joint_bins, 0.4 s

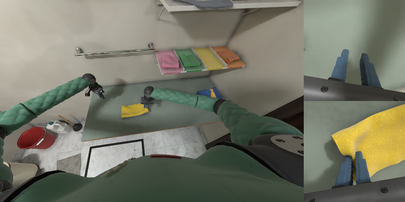R joints 41 33 -72 104 53 -78 64, 635 -27 807, 1 19 -98, -1 98 19, 7. L joints 49 53 -68 98 68 -80 1, 744 346 883, -1 -6 -100, 65 76 -5, 22. Torso joints 853. Base. Head -9 54. Camera 136 -8 1602, 57 -9 -82, -15 -99 0

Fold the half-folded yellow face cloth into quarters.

128 128 130 130 131 127 128 13 128 128 128 128 128 128 128 52 128 128 128 128 128 128
